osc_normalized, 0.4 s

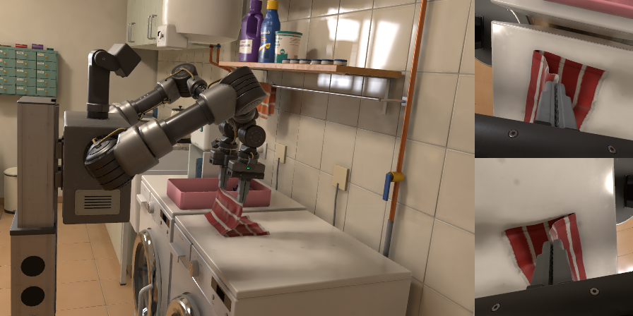R 496 -88 977, -7 0 -100, -100 -1 7, 2. L 490 91 978, -7 -1 -100, 100 0 -7, 2. Base. Camera -46 -1429 1375, 35 92 -18, 94 -34 8

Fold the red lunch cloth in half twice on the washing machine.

[0.189, 0.008, -0.107, -0.004, 0.111, 0.000, 0.98, 0.183, 0.008, -0.108, -0.003, 0.115, -0.007, 1.00, 0.000, 0.000, 0.000]
